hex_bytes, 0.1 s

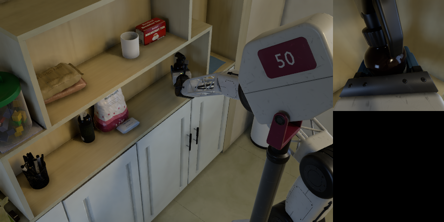R 54 1102 1616, -18 0 98, 98 0 18, 62. Camera 1222, -1 66 75, 100 1 0

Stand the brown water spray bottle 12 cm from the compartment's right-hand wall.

7C1801808800800800720
